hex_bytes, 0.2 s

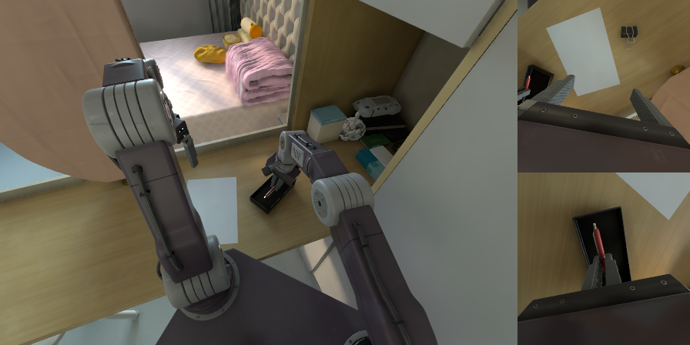R 67 690 481, -12 99 11, -75 -17 64, 9. L -252 506 465, 0 100 0, -90 0 43, 110. Camera 763, 0 78 62, 100 0 0

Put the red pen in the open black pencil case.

8037F7800803802809FF2800800800800800800000
